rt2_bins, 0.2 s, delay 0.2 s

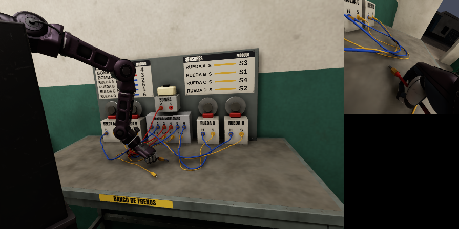R -15 -514 14, 9 -30 -95, -95 -30 0, 0, tips 13 35 90, 16 42 92, 5 38 53, -8 36 47, -18 35 43. Base. Camera -701 -34 423, 72 -66 -22, -68 -73 -7

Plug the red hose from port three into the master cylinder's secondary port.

0 128 129 127 128 128 127 255 128 128 128 128 128 128 128 128 128 128 128 128 128 128 128 128 128 128
